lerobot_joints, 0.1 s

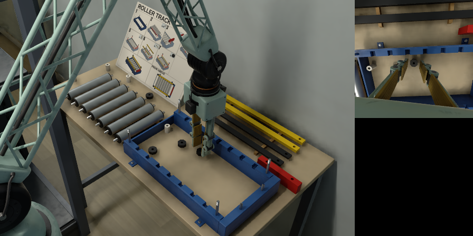R joints 4 35 120 0 25 6, 673 -49 46, 0 0 -100, -18 -98 0, 44. Torso joints 55. Camera -42 -694 990, 52 55 -65, 73 -68 0
{"j1.pos": 4.4, "j2.pos": 34.6, "j3.pos": 120.5, "j4.pos": 0.1, "j5.pos": 25.1, "j6.pos": 6.1, "grip.pos": 25, "t1.pos": 54.7}

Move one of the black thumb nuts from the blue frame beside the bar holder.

{"j1.pos": 4.4, "j2.pos": 35.7, "j3.pos": 120.8, "j4.pos": 0.1, "j5.pos": 23.7, "j6.pos": 6.1, "grip.pos": 25, "t1.pos": 54.7}
